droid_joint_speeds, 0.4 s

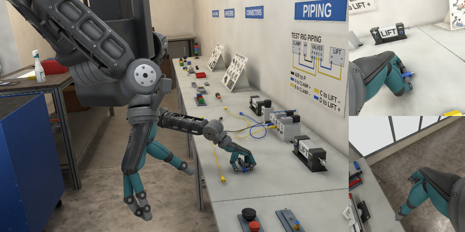R joints 13 142 -41 139 -99 47 -3, 323 -524 1131, 57 3 -82, -54 -74 -40, 96, tips 15 -12 123, 21 106 124, 4 106 125, -13 107 122. L joints -23 13 -12 110 -2 -42 51, 412 172 795, 16 -39 -91, -93 -38 0, 2, tips 19 -34 105, 19 -58 106, 7 -44 68, -10 -41 60. Torso joints 460. Base. Camera 502 -1007 1447, -29 91 -31, 96 27 -9

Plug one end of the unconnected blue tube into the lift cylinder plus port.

[-0.01, -0.01, 0.00, 0.00, -0.01, 0.00, 0.01, 0.00, 0.000, 0.000, 0.000, 0.000, 0.000, 0.000, 0.000, 0.000, 0.000, 0.000, 0.000, 0.000, -0.02, 0.01, 0.01, 0.22, -0.06, -0.24, 0.16, 1.00, -0.003, 0.014, 0.009, -0.003, -0.009, 0.007, 0.000, 0.000, -0.007, 0.000, -0.003, -0.007, 0.003, 0.000, 0.000, 0.000]
